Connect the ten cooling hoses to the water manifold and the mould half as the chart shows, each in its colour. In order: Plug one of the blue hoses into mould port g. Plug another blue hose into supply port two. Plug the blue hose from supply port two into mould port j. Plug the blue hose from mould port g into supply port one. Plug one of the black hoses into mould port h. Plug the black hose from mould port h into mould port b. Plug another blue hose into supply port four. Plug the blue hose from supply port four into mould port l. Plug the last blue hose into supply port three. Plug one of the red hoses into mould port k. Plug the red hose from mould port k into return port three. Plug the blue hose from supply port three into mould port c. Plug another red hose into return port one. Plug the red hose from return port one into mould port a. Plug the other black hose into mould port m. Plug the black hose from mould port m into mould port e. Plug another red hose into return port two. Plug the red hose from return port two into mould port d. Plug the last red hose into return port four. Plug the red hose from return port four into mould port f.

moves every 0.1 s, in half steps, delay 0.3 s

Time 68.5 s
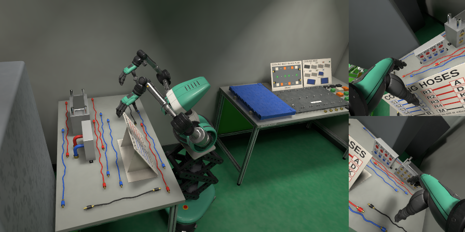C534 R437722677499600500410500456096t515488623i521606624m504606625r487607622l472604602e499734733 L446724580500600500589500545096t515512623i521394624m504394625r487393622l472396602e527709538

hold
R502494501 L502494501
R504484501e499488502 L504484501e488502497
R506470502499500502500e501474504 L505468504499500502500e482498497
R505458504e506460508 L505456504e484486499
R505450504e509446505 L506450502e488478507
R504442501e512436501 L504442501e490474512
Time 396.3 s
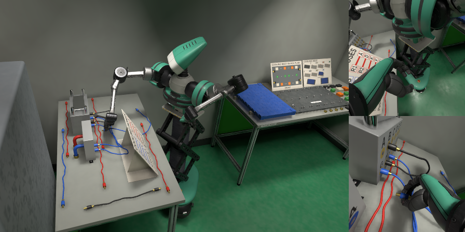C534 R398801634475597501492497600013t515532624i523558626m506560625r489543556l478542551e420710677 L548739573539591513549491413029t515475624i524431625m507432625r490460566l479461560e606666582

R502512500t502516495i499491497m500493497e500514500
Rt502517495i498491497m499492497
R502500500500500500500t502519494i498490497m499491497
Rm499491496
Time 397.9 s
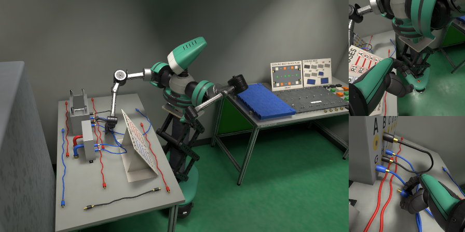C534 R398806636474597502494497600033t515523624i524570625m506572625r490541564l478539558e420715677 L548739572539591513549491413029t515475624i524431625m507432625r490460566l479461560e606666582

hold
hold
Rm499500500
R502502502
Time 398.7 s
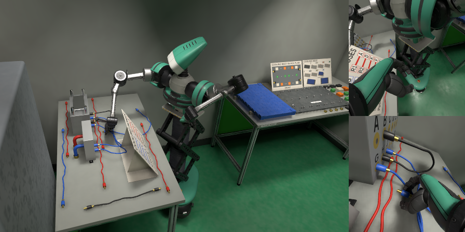C534 R397807636474597501492497600031t515523624i524569625m506570625r490540566l478539559e420716678 L548739572539591513549491413029t515475624i524431625m507432625r490460566l479461560e606666582

hold
Rm499502501
Rt500501500i500499500m499499500
Rt500504500i500496500m500495500
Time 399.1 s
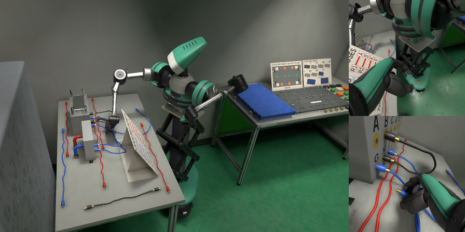C534 R398807638474596500486497599030t515523624i524569625m506569625r490540566l478539559e420715680 L548739572539591513549491413029t515475624i524431625m507432625r490460566l479461560e606666582

hold
Rt500504500i500496500m500495500
Rt500504500i500496500m500495500
Ri500496500m500495500
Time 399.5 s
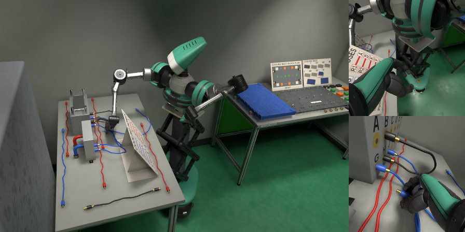C534 R398807638474596500486496599025t515526624i524566625m507566625r490540566l478539559e420715680 L548739572539591513549491413029t515475624i524431625m507432625r490460566l479461560e606666582

Rt500504500i500495500m499495500
Rt500504500i500495500m499494500
Rt500499500i500501500m499494500
Rt500506499i499497499m500496499
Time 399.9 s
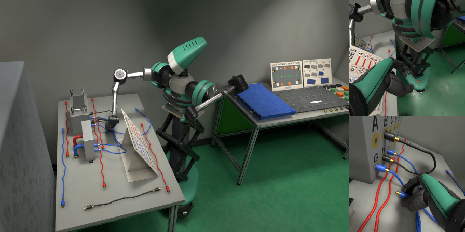C534 R398807638474596500487496599017t515530624i524562625m507561626r490540566l478539559e420715680 L548739573539591513549491413029t515475624i524431625m507432625r490460566l479461560e606666582

Rt501514497i499493498m500493497r500501498l501500498
Rt502521494i498489497m499491495r500500497
Rt502520493m499490495r500500497l501501497
Rt501520493i498489496r500500497
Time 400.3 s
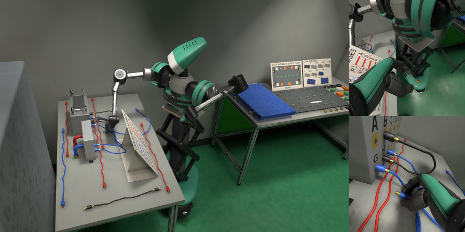C534 R398807638474596500487496599014t515530625i524560625m507559626r490540565l478539559e420715680 L548739573539591513549491413029t515475624i524431625m507432625r490460566l479461560e606666582

Rr500500497l501500498
Rr500500497l500500498
Ri498490497r500500497l500500498
R498500500
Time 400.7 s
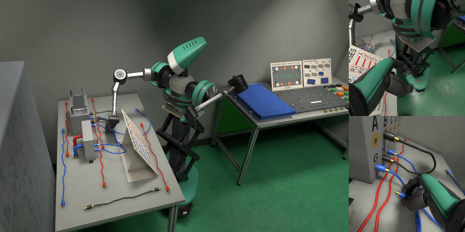C534 R398807638474596500487497599013t515531624i524559625m506559625r490540562l479540556e420715680 L548739573539591513549491413029t515475624i524431625m507432625r490460566l479461560e606666582

R496488497r500501497l500501498
R492472497
R483454494t501516495i499492497m499492497l500501498
R473440490t501515496m500493497r500501499l500501498
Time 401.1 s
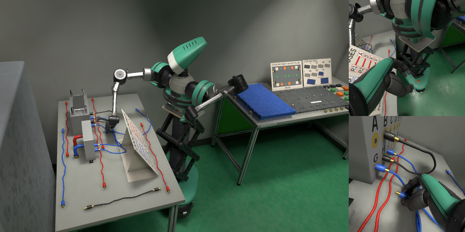C534 R397806638474596500487497599013t515531624i523559626m506559625r490541558l479541553e419715680 L548739572539591513549491413029t515475624i524431625m507432625r490460566l479461560e606666582

R478420487500498498500
R494406483503494494500r499501499
R517424462504486488500t502516495r499501499
R535460434506478485500t502518494i498492497m499491496
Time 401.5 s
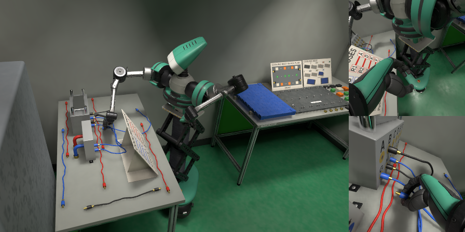C534 R393795636474597499486497599013t515530625i524559625m507559626r490542557l478542551e419709682 L548739572539591513549491413029t515475624i524431625m507432625r490460566l479461560e606666582

R546494415506476485500t502517495r500501499
R548514412506482489500t502515496i499493498m499492497
R535532436503490494500t502517495i499492497m499492496r500501500
R518544470t502519494i499491497m499491496
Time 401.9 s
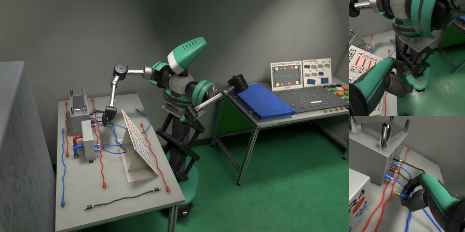C534 R399785625484599500473496596013t515531625i523559625m507559626r490542556l478542551e421705676 L548739573539591513549491413029t515475624i524431625m507432625r490460566l479461560e606666582

R505534495t502521493i498490496m499490495
R500516502t502519494i498491497m499491496
Rt501517495i499492498m499492497
Rt501515496i499493498m500493497
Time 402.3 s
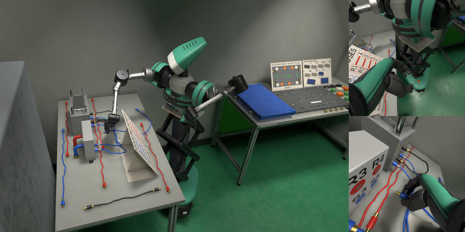C534 R404792616486599501469495595013t515530625i524559625m506559626r490543556l478542551e425711666 L548739572539591513549491413029t515475624i524431625m507432625r490460566l479461560e606666582

hold
hold
R488502496497498508500
R473506492494498515500
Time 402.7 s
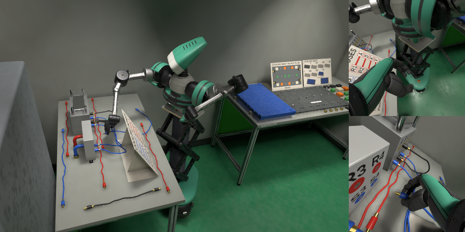C534 R404792616486599500468495595013t514530625i524559626m507559626r490543556l478542551e425711666 L548739572539591513549491413029t515475624i524431625m507432625r490460566l479461560e606666582

R459512486493498523500
R452514483490498529500
R452512481490496527500t502516495
R458510484493496521500t502518494i498492497m499491496
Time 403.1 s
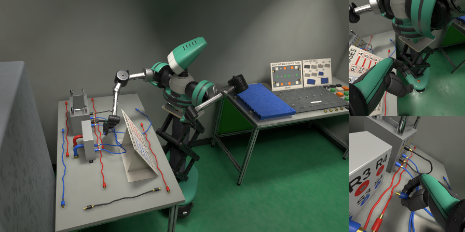C534 R398794614474597497468495595013t514530625i524559626m507559626r490543556l478542551e425712665 L548739573539591513549491413029t515475624i524431625m507432625r490460566l479461560e606666582

R467506490496498514500t502520494i498491497
R477502493497500506500t502520493i498490496m499490495
R482498496t502518495i499491497m499491496
R488498496t502515496i499493498m499493497
